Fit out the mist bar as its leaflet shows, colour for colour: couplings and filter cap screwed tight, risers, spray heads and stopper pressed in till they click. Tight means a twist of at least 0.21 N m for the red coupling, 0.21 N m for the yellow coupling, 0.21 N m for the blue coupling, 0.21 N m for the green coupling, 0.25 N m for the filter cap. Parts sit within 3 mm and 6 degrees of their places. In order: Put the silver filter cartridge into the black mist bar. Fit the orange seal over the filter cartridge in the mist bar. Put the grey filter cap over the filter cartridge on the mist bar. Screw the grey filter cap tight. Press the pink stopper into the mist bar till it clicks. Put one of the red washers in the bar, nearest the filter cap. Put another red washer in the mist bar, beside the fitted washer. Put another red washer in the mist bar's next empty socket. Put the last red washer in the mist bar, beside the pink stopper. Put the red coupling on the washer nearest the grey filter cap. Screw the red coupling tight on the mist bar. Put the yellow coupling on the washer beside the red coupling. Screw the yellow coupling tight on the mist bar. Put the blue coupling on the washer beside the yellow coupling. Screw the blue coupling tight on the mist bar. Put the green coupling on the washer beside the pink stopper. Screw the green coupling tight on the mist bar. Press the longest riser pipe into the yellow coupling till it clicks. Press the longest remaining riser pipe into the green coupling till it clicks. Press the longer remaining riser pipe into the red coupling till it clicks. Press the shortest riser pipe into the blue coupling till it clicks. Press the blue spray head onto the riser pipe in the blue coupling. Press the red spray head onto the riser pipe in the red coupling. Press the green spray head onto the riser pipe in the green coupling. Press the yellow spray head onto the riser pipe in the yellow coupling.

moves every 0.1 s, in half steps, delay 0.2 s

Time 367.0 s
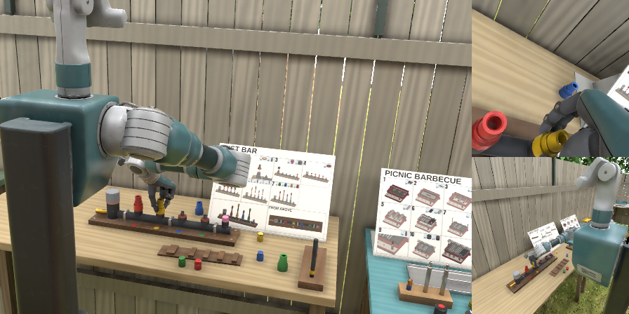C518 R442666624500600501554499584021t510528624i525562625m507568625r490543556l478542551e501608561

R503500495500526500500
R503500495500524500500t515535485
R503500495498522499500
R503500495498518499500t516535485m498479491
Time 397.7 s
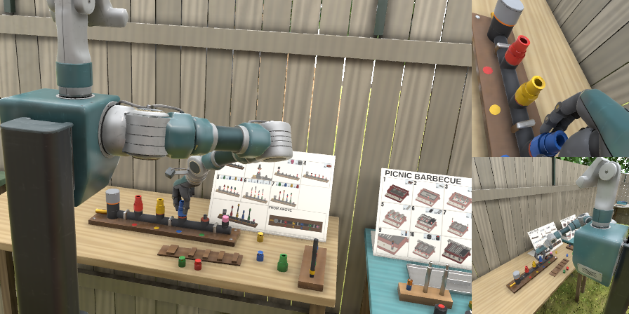C518 R462665619500600500449500586023t514526624i523563625m506565625r490543556l478542551e526583544

R498498499501542498500t505524492i498487495
R498498499499540497500
R496498498498540499500
R496498498500540500500e487516512
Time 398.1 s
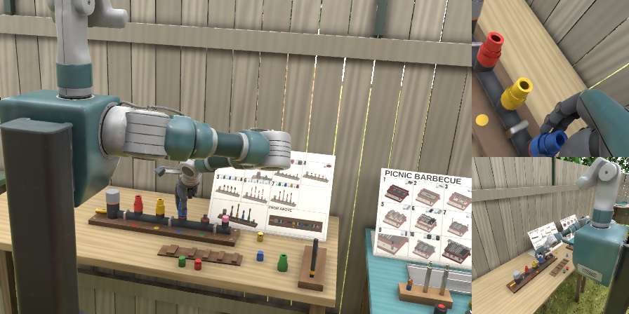C518 R462665619500600500476500597023t514526624i524563625m506565625r490543556l478542551e526589542

R496498498500538500500e487514513
R496498498500538500500e485514517
R496498498500540500500
R496498498501540498500
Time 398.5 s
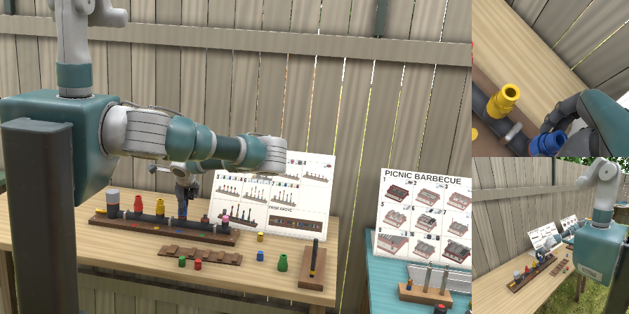C518 R462665619500600500505500600023t515526624i524563625m506565625r490543556l478542551e523592544

R496498498498540499500
R498498499498540499500
R498498499500538500500
R496498498501538498500
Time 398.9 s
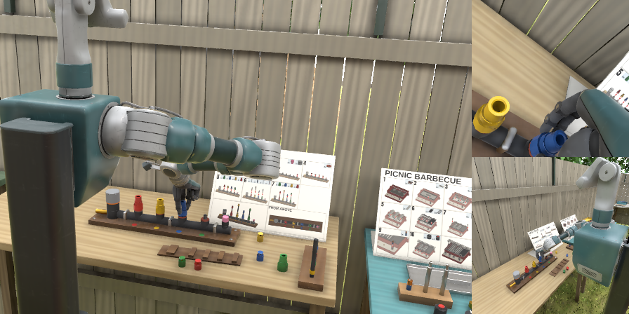C518 R462665620500600500533500595023t515526624i524563625m506565625r490543556l478542551e520596548

R496498498500540500500e477512524
R496498498498540499500e474510525
R498498499498540499500e475512523
R498498499500540500500e474514520
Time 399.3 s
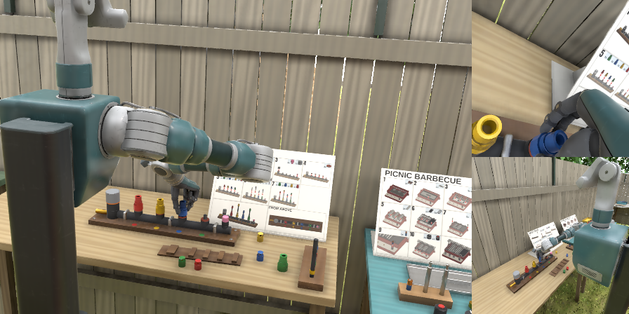C518 R462665620500600500558500582022t515526624i524563625m506565625r490543556l478542551e515600552

R496498498500538500500
R496498498500538500500
R496498498498534499500
R496498498498530499500
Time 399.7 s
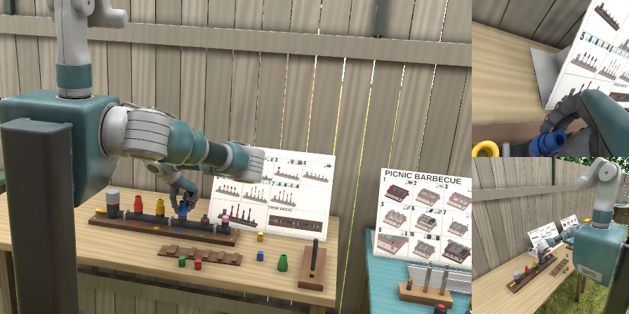C518 R463665620500600500578500562023t515526624i524563625m506565625r490543556l478542551e510603556

R496498498500522500500
R496498498500516500500
Rt503523493i498486495
hold
